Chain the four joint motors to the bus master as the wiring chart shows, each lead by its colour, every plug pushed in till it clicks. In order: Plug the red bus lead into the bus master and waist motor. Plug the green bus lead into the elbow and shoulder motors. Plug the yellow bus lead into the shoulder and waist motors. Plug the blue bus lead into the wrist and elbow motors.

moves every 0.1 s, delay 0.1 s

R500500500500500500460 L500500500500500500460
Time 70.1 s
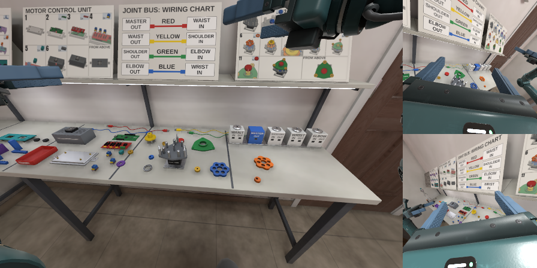C533 R521491332437507578578511562110e602547286 L422514329568507573573477435110e384584273

R502505500499503501460 L503503502498497500460
R506512499497507501460 L508508506495493500460
R510520499494512502460 L513512510492490501460
R512525499493515502460 L517516512491487501460
R513528499492516503460 L518518513490485500460
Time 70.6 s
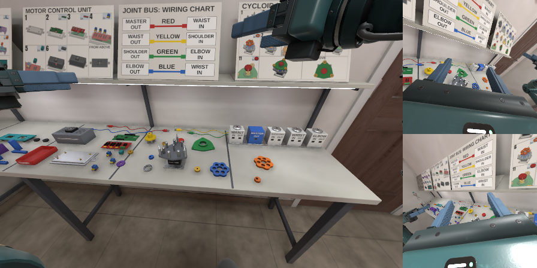C533 R524497332447511584584516551073e603548285 L426517332559514579579473445077e383583272

R514528499492517503500 L518519512490484500466
R514529499492517503500 L519519511490484501500
R514529498492517503500 L520520511489484501500
R513525499492515503500 L518518509490486500500
R510519499494512502500 L514514506493489500500
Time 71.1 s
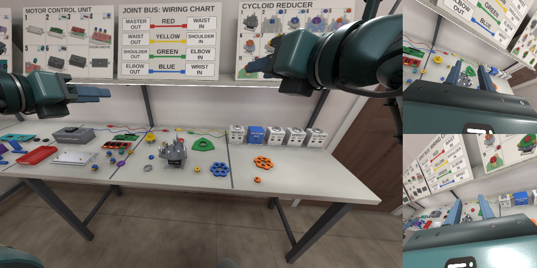C533 R531512331473521594594527521038e604549284 L436528339535530589591466476038e376572268

R507517499495510501500e499496501 L512513505495491500500e489462495
R507516499495509501500e502494499 L510512505495492500500e493460497
R507514499496508501500e503493498 L509511504495493500500e498474506
R506512499496507501500e502494499 L508510503495493500500e506492520
R505512500496507501500 L509510503496494500500
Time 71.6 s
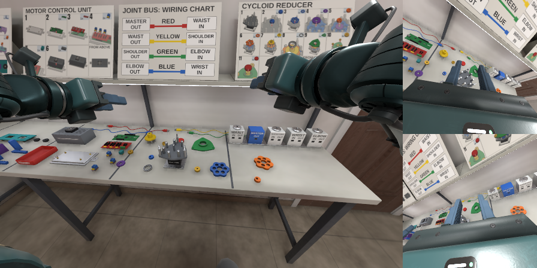C533 R535520331489528595595530502038e604547285 L442534341520538590593465494038e371552267

R505511500497506501500e501495500 L509510503496494500500
R505513499497507502500e502494499 L509511503495493500500
R509518499495511502500 L514516504494490500500
R512524499493514503500e499490500 L519521504492486501500e533502548
R513529500491516503500e500487499 L522525504491484501500e537494547
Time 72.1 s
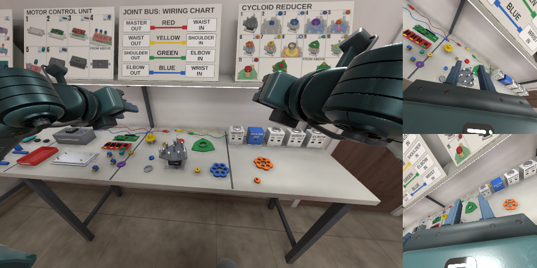C532 R539529330503535594593532485038e604546285 L448542343507547588593464511038e380558284

R515528499492517503500e499486500 L521524503491483501500e534487540
R512526498492516503500e498486500 L520525502492485500500e528480528
R511526498492515502500e501480498 L519525501492486501500e521465521
R512526499492515502500e501476496 L519525500492485501500e521454518
R514527499492516503500e500476496 L520527500491484501500e527453517
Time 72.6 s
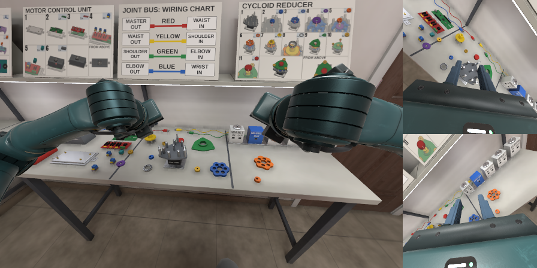C533 R546542330527548584583533454038e604537284 L458553344483559579586470542038e396548303

R514529499491516503500e498480497 L521529499491483500500e534462518
R513529498491516503500e496485499 L520529498492483500500e538471517
R513529498492516503500e495489501 L519528498492484500500e538480514
R513528498492517503500e495493502 L519526498493485500500e536486513
R513528498492517503500e494497503 L516523498494488500500e531489509
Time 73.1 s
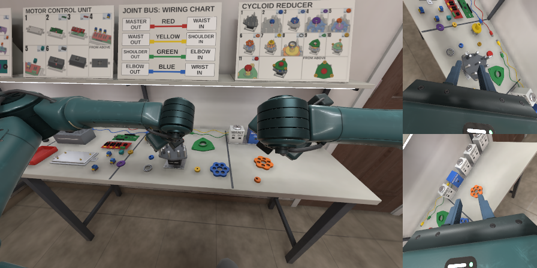C533 R553557329547560565563529428038e603528283 L469568344461569561569478569038e413530312

R513528498492516503500e495499503 L513518498495491500500e524490505
R513527499492515503500e496499503 L508511498496494500500e515492502
R512525499492514502500e496497502 Le506497501
R509521499494512502500e496497502
R507516499495510502500e497499502
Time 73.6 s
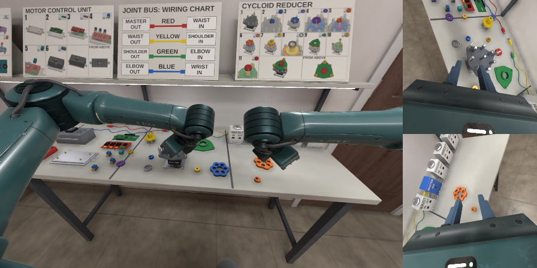C533 R560571329559570540538520410038e600526285 L473574343454572551560483578038e424526314

R505510499497506501500e499500501
hold
hold
hold
hold
B500501500
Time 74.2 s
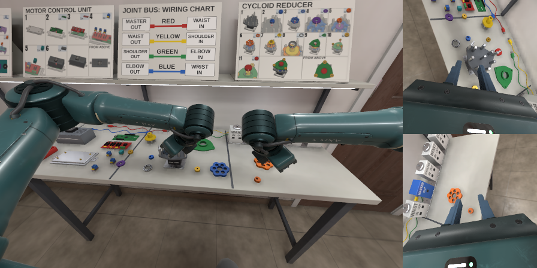C533 R562574328560572534532517407038e599526285 L473574343454573551560483578038e424526314

B501503500
B503507501
B504510501
B505513502
B506516502
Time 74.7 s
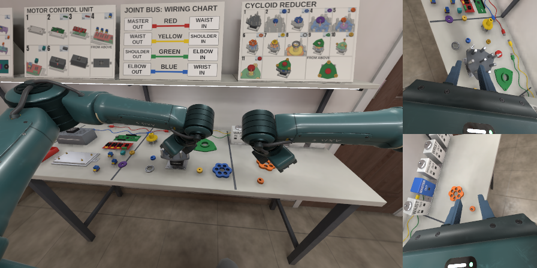C533 R562574328560572534532517407038e600526285 L473574343454573551560483578038e425526314

B508519502
B509522502
B510525502
B510527503
B511530503
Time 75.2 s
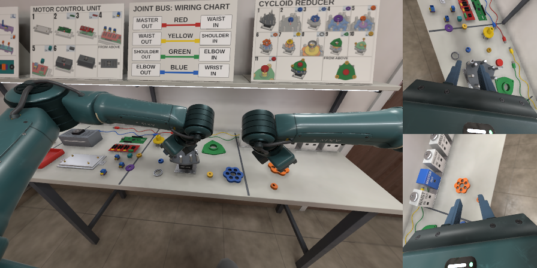C533 R562574328560572534532517407038e601526284 L473574343454572551560483578038e426526314

B512532503
B513534503
B514535504
B515537504
B515538504
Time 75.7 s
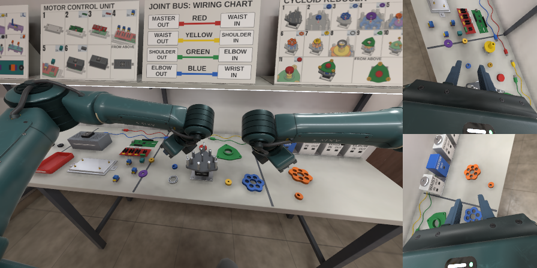C533 R562574328560572534532517407038e601526284 L473574343454573551560483578038e426526313

B515540504
B515541505
B516541504
B516540504
B516541504
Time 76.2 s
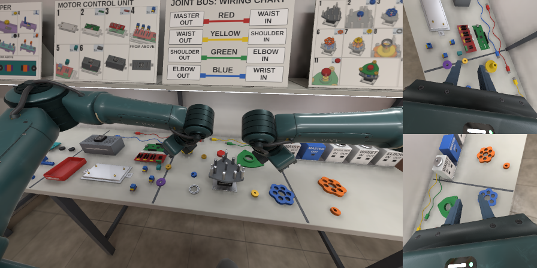C533 R562574328560572534532517407038e601526284 L473574343454573551560483578038e426526313

B516541505
B516541505
B515540504
B515539504
L500500500 B514537504
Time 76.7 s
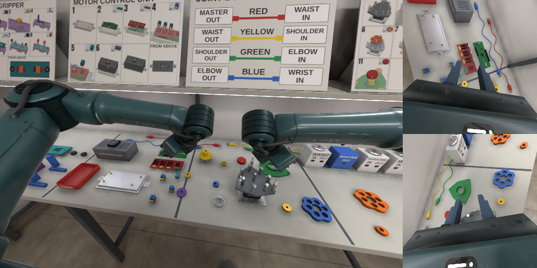C533 R562574328560572534532517407038e601526284 L473574343454573551560483578038e426526313

B514536504
B513534503
B513532503
B512530503
B511528503
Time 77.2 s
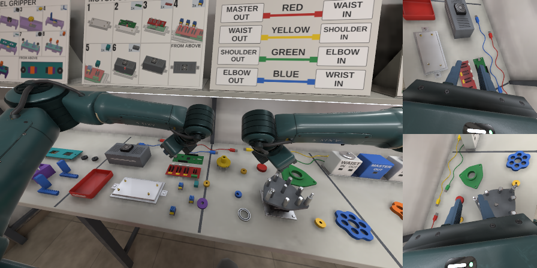C533 R562574328560572534532517407038e601526284 L473574343454573551560483578038e426526313

B510526503
B509523503
B508520502
B507517501
B505514501
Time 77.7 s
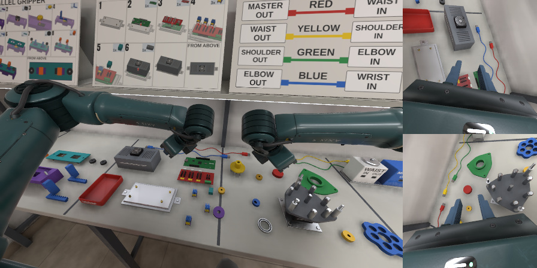C533 R562574328560572534532517407038e600526284 L473574343454573551560483578038e425526314

B504511501
B503508501
B502505501
hold
hold
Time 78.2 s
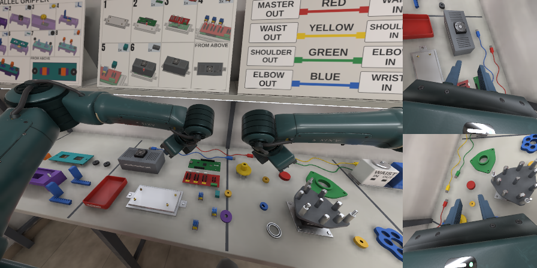C533 R562574328560572534532517407038e599526285 L473574343454573551560483578038e425526314

hold
hold
R500505510500501499503e493496503 L498504513501501501503e500493498
R499511521499501497500e485492507 L496509527501503502500e501485496
R498515530498502496500e476490511 L493512539501504502500e501487496
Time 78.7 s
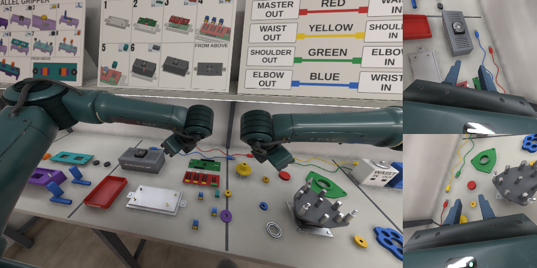C532 R562576331561572533531517406041e598526286 L473575347454572552561483577041e424525314

R498516535498503496500e471489512 L492513543502505502500e500498500
R497516539499503496500e467494514 L491514547502505503500e501507503
R496515541498503497500e467505515 L491515548500505503500e503511505
R495515541497503498500 L491515548499504503500e505514505
R496516541497504499500 L492515547498503503500e507518506
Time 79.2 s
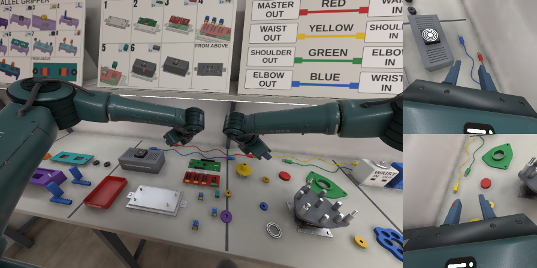C533 R561583351568568527526511404041e583523293 L469583370454569556568486572041e426524314

R496519541496504501500 L492519545496503502500
R497523540494505502500 L492523543494502501500
R499527534494505504500 L493527536492501501500
R501529526494504505500 L496529527491500500500
R502528518495503506500 L499528518492499499500
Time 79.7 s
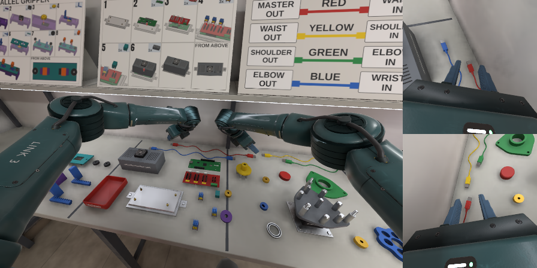C533 R560594370567572514517503402041e564537300 L464594391453573550570495571041e433534318

R501524511496502505500 L500523511494499499500
R501515505 L500514505
hold
hold
hold
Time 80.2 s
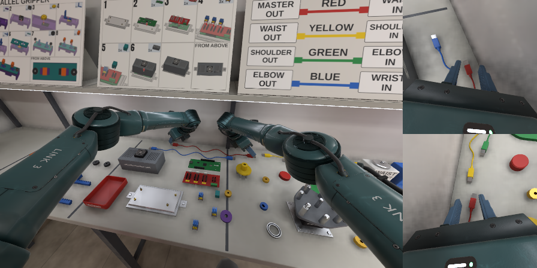C533 R561601374564577510515500401041e554547301 L464602395453577544569500572041e439541319

R500506498500500500495 L499507500
R500511496 L499513500
R500512497500501500500 L499515499
R500509499 L500512499499501500500
R499507499 L500510500
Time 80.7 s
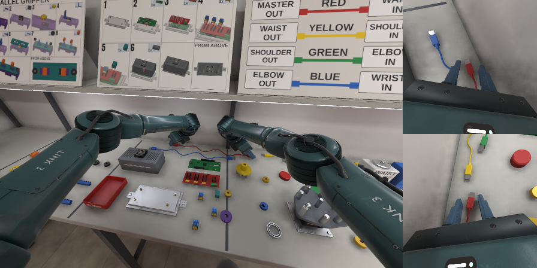C533 R561605373564577509514500401036e555549300 L464606395454577544569500572041e439543319

R500506500 L500508500
R500504500
hold
hold
R500504500499500500464 L500501501500500500460
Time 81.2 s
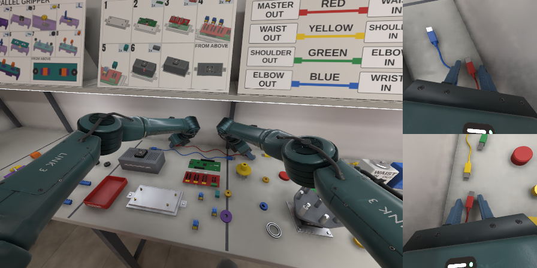C532 R561607373564576510514501401036e555550301 L464609395454577544570500572041e439545319

hold
hold
R501504498499500501500
L500500500
hold
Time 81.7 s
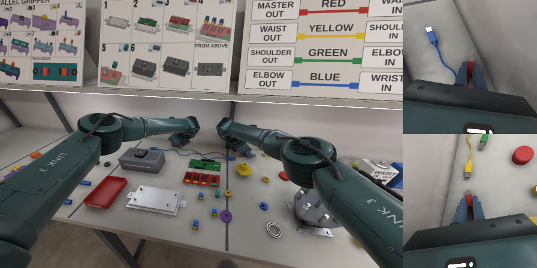C533 R561607374564576510514501401014e554550300 L464609395454577544570500572014e440545319

hold
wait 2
R500491496501498499500 L500485498503501501500
R500477493503495497500 L501470494507503502500
R500461489507492495500 L501457488509504502500
R499456485508490495500e538461494 L501453483510505502500
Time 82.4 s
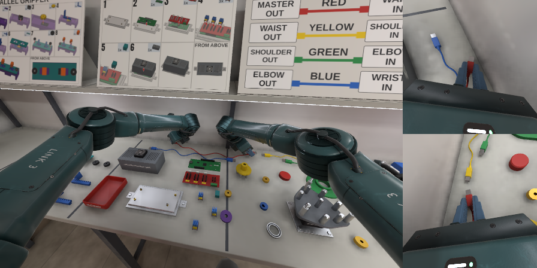C533 R560601372566574515519503402014e560545300 L464601393454573551572497570014e436541319

R499455479508488495500e539462489 L502454477511506501500e473468491
R499458473507487495500 L504459470511506501500e475471489
R499463466506487496500 L505467462508506500500e476475488
R499469461505487498500 L507476456506506499500
R500476458503488500500 L508484452503506499500
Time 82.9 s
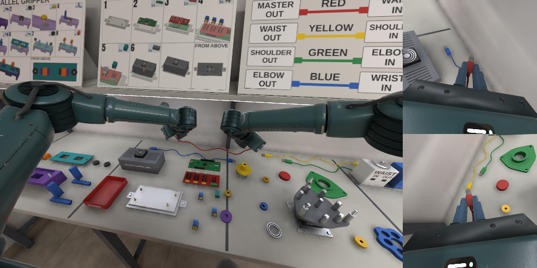C533 R560580358565565539541513410014e580525294 L466580378460562567579486560014e423526314

R500482456501489502500 L510488450500505498500
R501487456499489503500 L511490449497505497500
R500489456498490504500 L511491449496504497500e493490494
R501491459497491504500 L511490452495504497500e496488494
R501493464497492504500e521491480 L510489458494503497500e498489495
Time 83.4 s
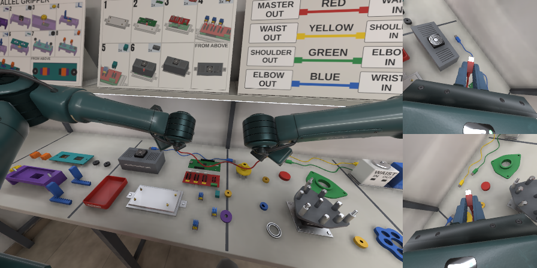C533 R559572335553567552558516420014e597516283 L471573352470565570584483552014e416520310

R501494472497494503500 L508490466494503497500e499492496
R500495479497496502500 L506492474495502498500e500493497
R500498489498498501500 L504496486
R500500496
hold
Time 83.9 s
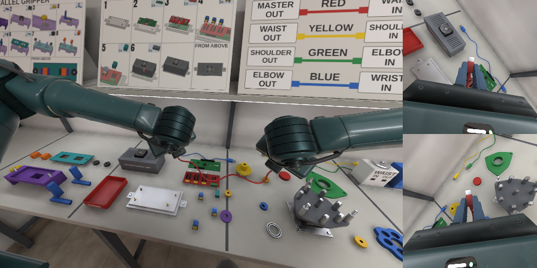C533 R559570323545571554564516425014e605513275 L474569338475570566585483550014e415516308

hold
L500500500
B500498500
B500496500
B500492500
B500489500
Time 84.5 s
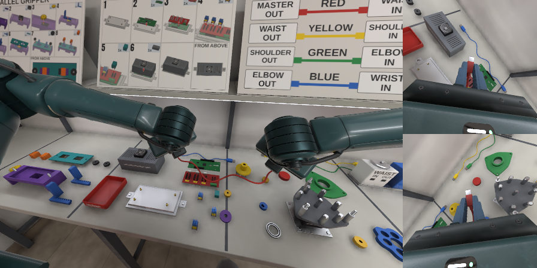C533 R559570323546571553564516425014e605513275 L475569338475571566585483550014e415516308

B500486500
B500483499
B501480499
B501477500
B501475500
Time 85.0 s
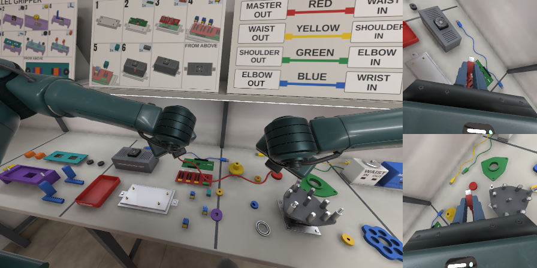C533 R559570323546571553564516425014e605513275 L475569338475571566585483550014e415516308

B500472499
B500470499
B500468500
B501466500
B501464499
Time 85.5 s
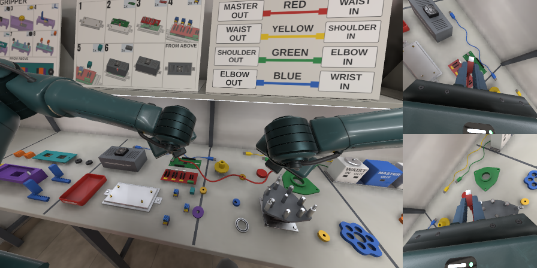C533 R559570323545571553564516425014e605513275 L475569338475571566585483550014e415516308

B501462499
B500461499
B500460499
B501460499
B501459499
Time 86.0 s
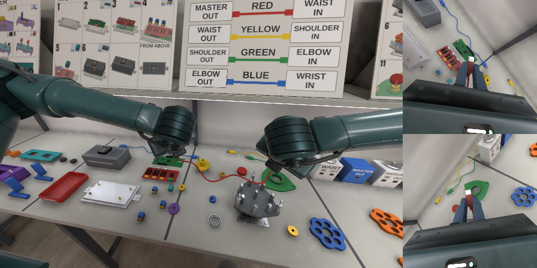C533 R559570323545571553564516425014e605513275 L475569338475571566585483550014e415516308

B501459499
B501459500
B501460500
B500460499
B500461499
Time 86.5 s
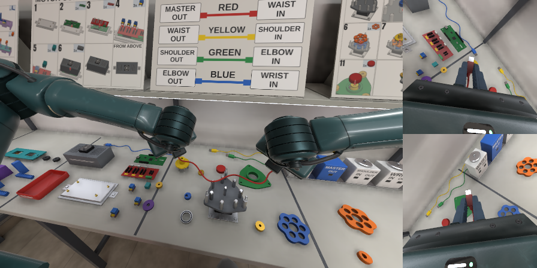C533 R559570323545571553564516425014e605513275 L474569338475571566585483550014e415516308

B501462499
B501463499
B501464499
B500467500
B500468500
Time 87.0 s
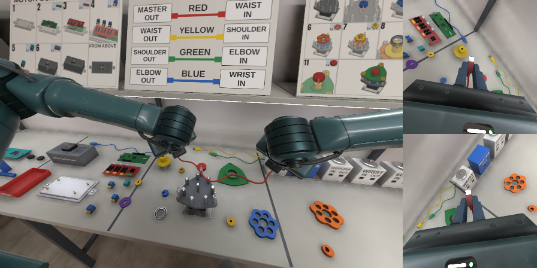C533 R559570323545571553564516425014e604513275 L474569338475571566585483550014e415516308

B500470499
B501473499
B501476500
B501478500
B500481500
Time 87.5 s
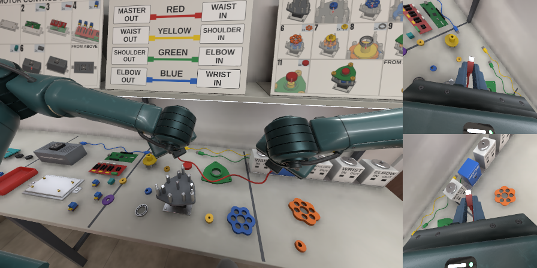C533 R559570323545571553564516425014e605513275 L474569338475571566585483550014e415516308

B500484499
B500487499
B500490500
B500493500
hold
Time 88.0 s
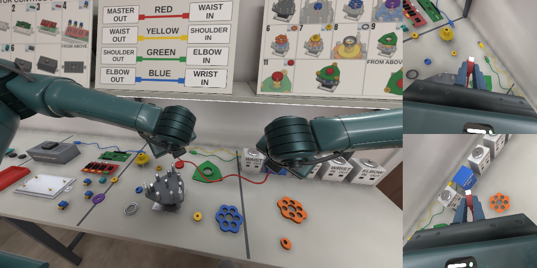C533 R559570323545571553564516425014e605513275 L474569338475571566585483550014e415516308

hold
hold
R504504503498495500500 L516500500499505501500
R509510506497490499500 L534499499497509502500
R513515509496486499500 L549499499495513503500
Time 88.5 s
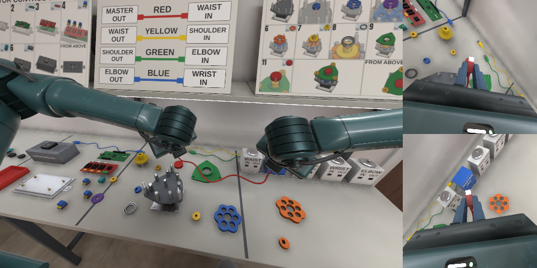C533 R560571324544572554566515426014e606514274 L477569338476571566586484548014e417516308

R514517510495484499500 L555500499495516502500
R514519510494483499500 L558502499495517502500e541498508
R513520509494483499500 L560504499495517503500e542499506
R513523509494482499500 L559508499494518503500e542503505
R512524508494482499500 L557513499494518502500
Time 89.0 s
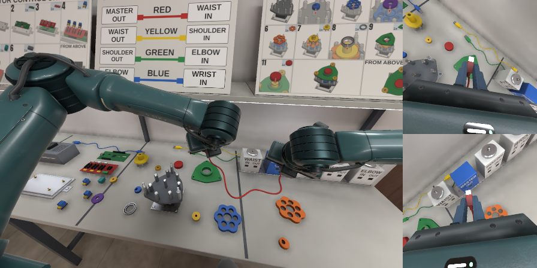C533 R567580329530576557584507446014e616521266 L505570338489576564597492525014e438515313

R511525508495482499500 L554521499494518502500
R509526507495483499500 L549530499495517503500
R508524506495485499500 L540536500496516502500
R506521504495487499500 L530539500496513501500
R504516503497490500500e503503495 L520536500497510501500
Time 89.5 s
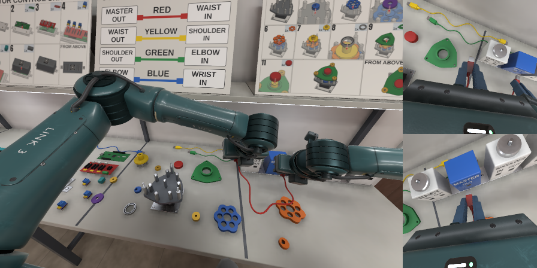C533 R572593333514582556596501474014e623529260 L531582337504582558600499495014e456523315

R502512502498493500500e502501497 L512528500498507501500
R502505501 L505515499
R501502500 L501505500
L500501500
hold
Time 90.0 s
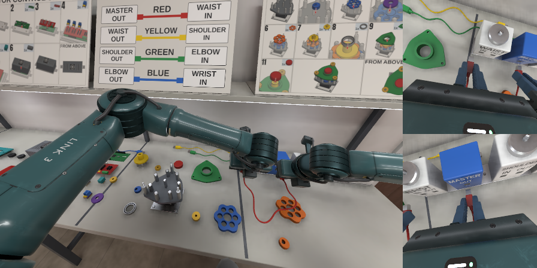C533 R574598334509584554599500484014e624530258 L537594337509584554599500485014e460530316

hold
R500501503501500500500
R501502507503500500500
R501502508505500499500
R501501508507500499500
R501501508507500499500
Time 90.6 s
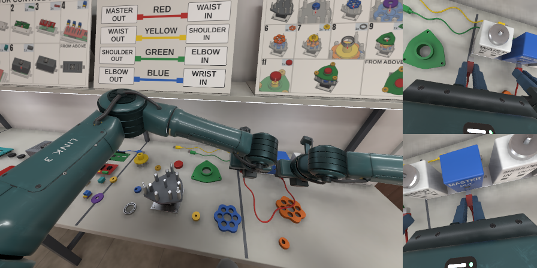C533 R574599336509581557599500484014e624531259 L537594337509584554599500485014e460530316

R501501508505500499500
R501500505503500500500
R500501504
hold
hold
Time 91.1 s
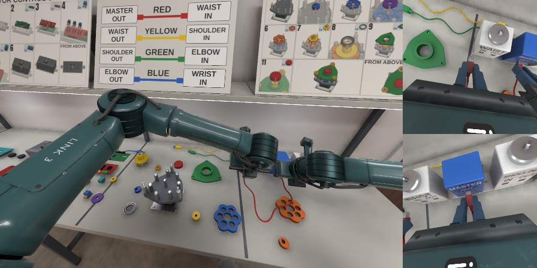C532 R575599339510577563599500484014e624533259 L537594337509584554599500485014e460530316

R501501506
R501501509
R501501510
R501501512
R501501512
